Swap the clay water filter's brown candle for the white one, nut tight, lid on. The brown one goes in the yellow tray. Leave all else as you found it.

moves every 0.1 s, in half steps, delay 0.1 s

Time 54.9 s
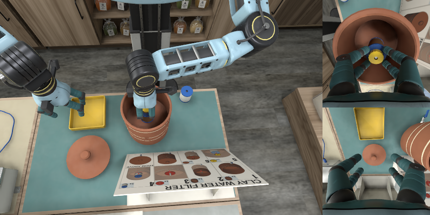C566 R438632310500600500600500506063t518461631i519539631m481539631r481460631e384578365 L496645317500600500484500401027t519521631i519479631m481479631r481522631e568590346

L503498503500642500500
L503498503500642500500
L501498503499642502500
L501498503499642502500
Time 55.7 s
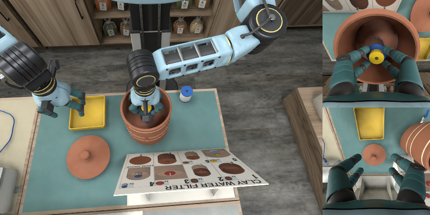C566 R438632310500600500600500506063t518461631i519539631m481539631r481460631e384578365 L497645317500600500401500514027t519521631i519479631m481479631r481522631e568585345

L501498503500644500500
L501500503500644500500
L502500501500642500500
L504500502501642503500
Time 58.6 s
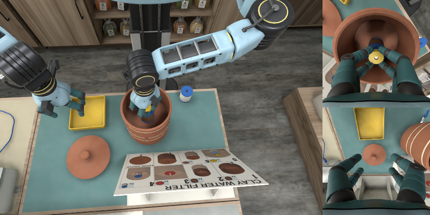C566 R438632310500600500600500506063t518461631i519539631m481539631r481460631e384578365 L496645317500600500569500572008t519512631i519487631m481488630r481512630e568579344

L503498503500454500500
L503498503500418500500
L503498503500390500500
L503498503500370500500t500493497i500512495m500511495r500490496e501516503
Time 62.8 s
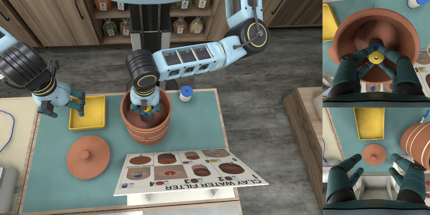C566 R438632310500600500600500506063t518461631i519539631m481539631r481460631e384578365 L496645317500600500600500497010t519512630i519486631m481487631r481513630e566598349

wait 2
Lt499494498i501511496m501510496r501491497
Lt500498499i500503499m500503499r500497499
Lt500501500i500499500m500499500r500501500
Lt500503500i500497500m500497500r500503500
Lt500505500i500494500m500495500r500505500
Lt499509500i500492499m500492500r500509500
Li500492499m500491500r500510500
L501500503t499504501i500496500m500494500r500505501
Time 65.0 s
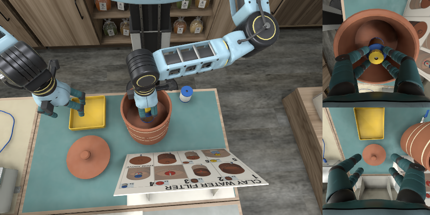C566 R438632310500600500600500506063t518461631i519539631m481539631r481460631e384578365 L496645318500600500502500400028t518522631i519478631m481479631r481522631e568591346

L501500503499644502500
L503500503499644502500
L503500503499642502500
L503498503500642500500
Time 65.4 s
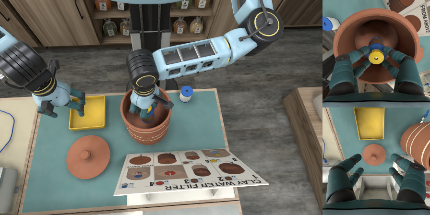C566 R438632310500600500600500506063t518461631i519539631m481539631r481460631e384578365 L497645317500600500431500428028t518522631i519478631m481479631r481522631e568588345

L503498503500642500500
L501498503500642500500
L501498503499642502500
L502500501499644502500
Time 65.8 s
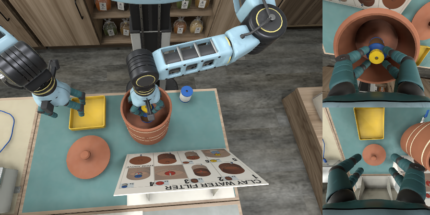C566 R438632310500600500600500506063t518461631i519539631m481539631r481460631e384578365 L497645318500600500400500496028t518522631i519478631m481479631r481522631e568585345

L504498502499644502500
L504500502500644500500
L503498503500642500500
L501500503500642500500
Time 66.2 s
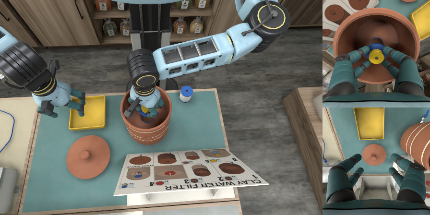C566 R438632310500600500600500506063t518461631i519539631m481539631r481460631e384578365 L497645317500600500427500568028t518522631i519478631m481479631r481522631e568583344

L501500503500642500500
L501500503500642500500
L502498501500642500500
L504498502500642500500
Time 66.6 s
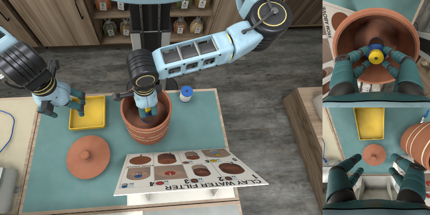C566 R438632310500600500600500506063t518461631i519539631m481539631r481460631e384578365 L497645317500600500495500600028t518522631i519478631m481479631r481522631e568581344

L503498503500638500500
L503500503500620500500
L503500503500594500500
L502498501500558500500
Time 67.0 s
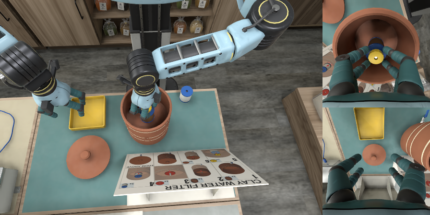C566 R438632310500600500600500506063t518461631i519539631m481539631r481460631e384578365 L497645317500600500559500581028t518522631i519478631m481479631r481522631e568579344

L502498501
hold
L503500503500504500500t500494499i500504500m500504500r500496500
hold
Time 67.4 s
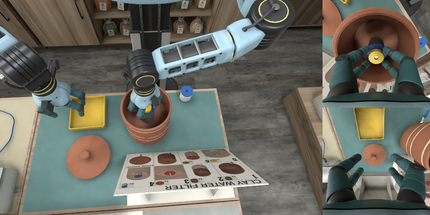C566 R438632310500600500600500506063t518461631i519539631m481539631r481460631e384578365 L497645317500600500569500572025t518520631i519479631m481480631r481521631e568579343

Lt500495500i500504500m500504500r500496500
Lt500496500i500504500m500504500r500496500
L501498503t500496500i500504500m500504500r500496500
Lt501500500i500504500m500504500r500496500
Lt500501500i500504500m500499500r500496500
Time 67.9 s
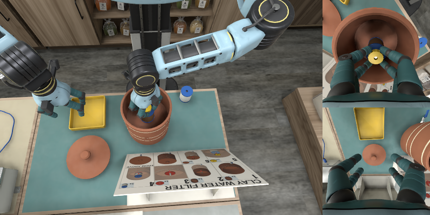C566 R438632310500600500600500506063t518461631i519539631m481539631r481460631e384578365 L497645317500600500569500572015t518514631i519484631m481484631r481515631e568579343

Li500499500r500496500
Lt500499500i500501500m500502500r500499500
Lt500494498i500507497m500509497r500493497
Lt500492497i500512495m500513495r500489495
Li500510496m500510496r500491496
Lm500510496r500491496
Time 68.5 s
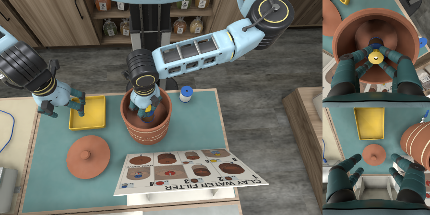C566 R438632310500600500600500506063t518461631i519539631m481539631r481460631e384578365 L496645317500600500569500572010t519513630i519487630m481487630r481512630e568579343

Lt500494498i500509497r500490496
Li500510497m500510496
Lm500511496
Lt500493498i500510496r500490496
Li500511496r500489496
hold
Lt499493497i500511495m500512495r500489495
Li500512495
L503498503500494500500m500513495r500488495
L503498503500476500500i500512495
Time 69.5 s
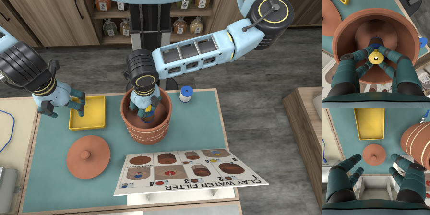C566 R438632310500600500600500506063t518461631i519539631m481539631r481460631e384578365 L496645317500600500569500573009t519512630i519487630m481487630r481512630e568579343

L503498503500450500500t500493497
L502498501500416500500i500513495r500488495
L502498501500388500500t500492497i500513494m500514494r500488494
L503496503500370500500r500487494
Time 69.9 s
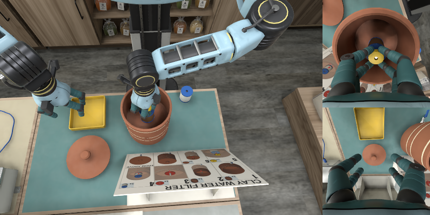C566 R438632310500600500600500506063t518461631i519539631m481539631r481460631e384578365 L496645317500600500538499593007t519512630i519488630m481488630r481511630e568580344

L503496503500362500500
L503496503500358500500e503516503
L501496503500358500500
L501496503498356499500
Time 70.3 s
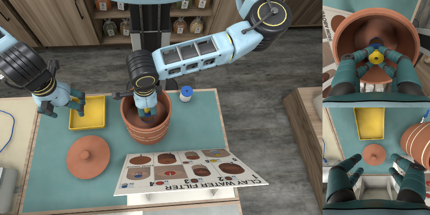C566 R438632310500600500600500506063t518461631i519539631m481539631r481460631e384578365 L497645317500600501464499593007t519511630i519488630m481488630r481511630e568582344

L501496503498358499500
L503496503498356499500
L504496502500358500500
L504496502500356500500
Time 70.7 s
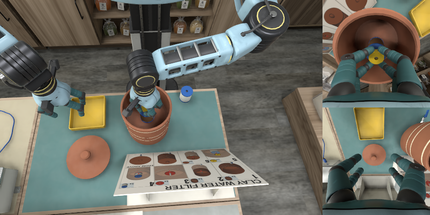C566 R438632310500600500600500506063t518461631i519539631m481539631r481460631e384578365 L497645317500600501409500541007t519511630i519488630m481488630r481511630e568584344

L504496502498358499500
L503496503498356499500
L502496501498358499500
L502496501500356500500
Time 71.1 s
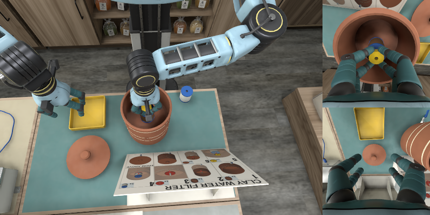C566 R438632310500600500600500506063t518461631i519539631m481539631r481460631e384578365 L497645318500600500406500465006t519511630i519489630m481488630r481511630e568586345

L504496502500358500500
L504496502500356500500e498520505
L504496502500358500500
L504498502500356500500
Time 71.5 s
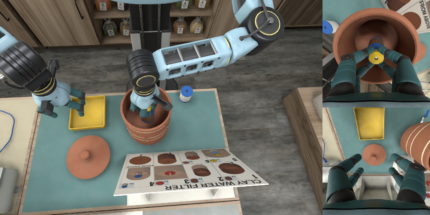C566 R438632310500600500600500506063t518461631i519539631m481539631r481460631e384578365 L496645318500600500458500409006t519511630i519489630m481488630r481511630e568589346

R503498503 L504498502500356500500
L503498503500356500500
L504496502501358498500
L504496502501358498500
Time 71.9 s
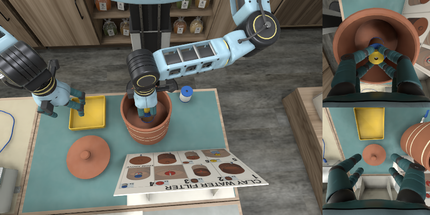C566 R438632310500600500600500506063t518461631i519539631m481539631r481460631e384578365 L496645317500600500534500406006t519511630i519488630m481488630r481511630e568592347

L503496503500358500500
L503496503500356500500
L503496503500362500500
L504496502500380500500e491524509
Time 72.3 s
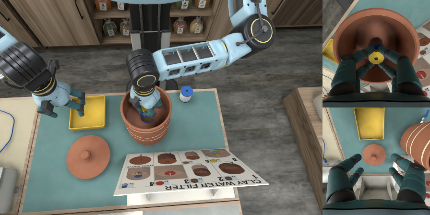C566 R438632310500600500600500506063t518461631i519539631m481539631r481460631e384578365 L496645317500600500590500456006t520511630i519488630m481488630r481511630e567595348

L503496503500406500500
L504496502500442500500
L504498502500470500500
hold
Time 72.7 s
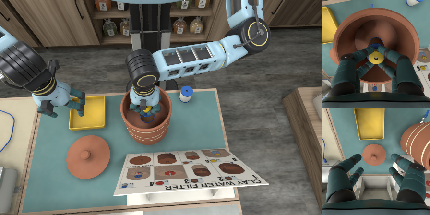C566 R438632310500600500600500506063t518461631i519539631m481539631r481460631e384578365 L496645317500600500600500496006t520511630i519488630m481488630r481511630e566598349

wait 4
L503496503
hold
hold
L503494503
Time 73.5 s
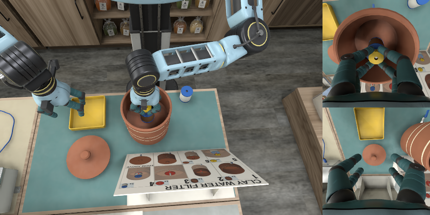C566 R438632310500600500600500506063t518461631i519539631m481539631r481460631e384578365 L496645317500600500600500498006t520511630i519488630m481488630r481511630e566598349

hold
L503492503
hold
hold
hold
L503498503
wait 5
Lt499494497i500512495m500512495r500488495
Lt499499499i500506497m500506497r500494497
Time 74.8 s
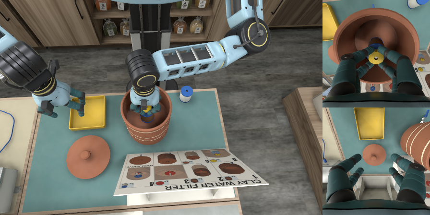C566 R438632310500600500600500506063t518461631i519539631m481539631r481460631e384578365 L496645317500600500600500497007t519511630i519488630m481488630r481511630e566598349

Lt499506501i500496500m500496500r500504500
Lt499510501i500491501m500491501r500510501
Lt499510501i500490501m500491501r500510501
Li500491501m500492501r500509501
Lt500502500i500497500m500496500r500503500
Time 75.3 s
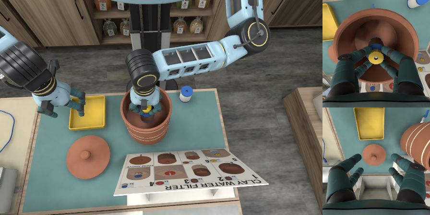C566 R438632310500600500600500506063t518461631i519539631m481539631r481460631e384578365 L496645317500600500600500497025t518521631i519480631m481480631r481520631e566598349

Lm500499500
L501500503500506500500t500499500i500501500
L501500503500526500500m500501500
L503498503500552500500
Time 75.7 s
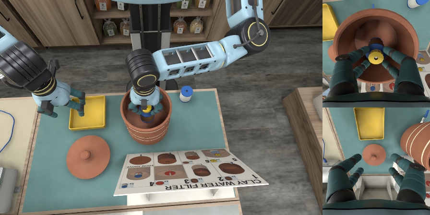C566 R438632310500600500600500506063t518461631i519539631m481539631r481460631e384578365 L496645317500600500600500496028t518522631i519478631m481478631r481522631e566598349

L503498503500588500500
L503498503499614502500
L501500503500632500500
L502500501500638500500
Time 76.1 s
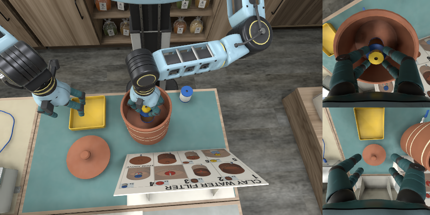C566 R438632310500600500600500506063t518461631i519539631m481539631r481460631e384578365 L496645318500600500587500451027t518521631i519478631m481479631r481522631e567595348

L502498501500642500500
L504498502500642500500
L503498503500642500500
L503498503500642500500
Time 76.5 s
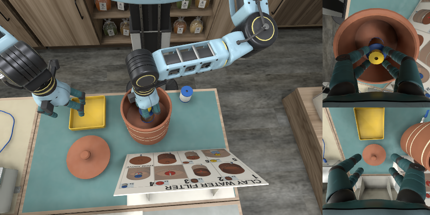C566 R438632310500600500600500506063t518461631i519539631m481539631r481460631e384578365 L496645317500600500529500404027t518521631i519478631m481479631r481522631e567591346

L503498503500644500500
L502498501501644503500
L501500503502644501500
L502498501499642502500
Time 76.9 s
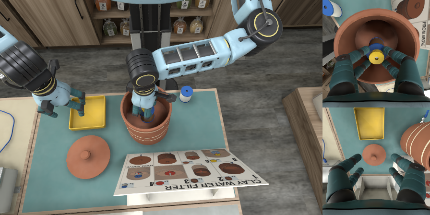C566 R438632310500600500600500506063t518461631i519539631m481539631r481460631e384578365 L497645318500600500453500412027t518521631i519478631m481479631r481522631e568588345

L501498503500642500500
L503498503499642502500
L501500503500642500500
L503500503500642500500
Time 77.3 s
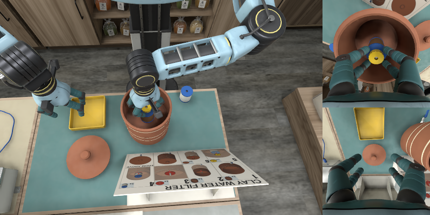C566 R438632310500600500600500506063t518461631i519539631m481539631r481460631e384578365 L496645318500600500405500470027t518521631i519478631m481479631r481522631e568585345

L504500502500642500500
L503498503499642502500
L501498503501644503500
L501498503499644502500
